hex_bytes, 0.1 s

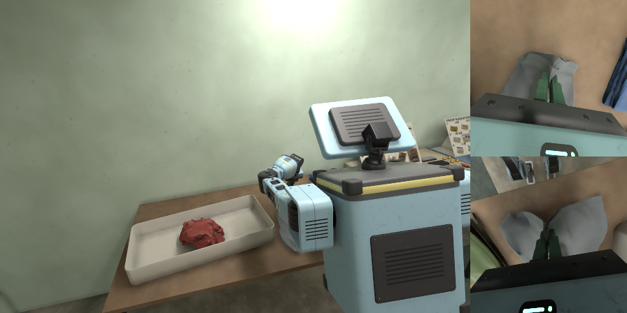R 353 773 884, 0 100 -3, -98 0 -18, 4. L 286 775 1254, -5 95 32, 98 0 18, 6. Base. Camera 906, -4 40 92, 100 9 0

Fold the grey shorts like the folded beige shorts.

8077F677E800800800FFF82180B78C800800800F7E800800800
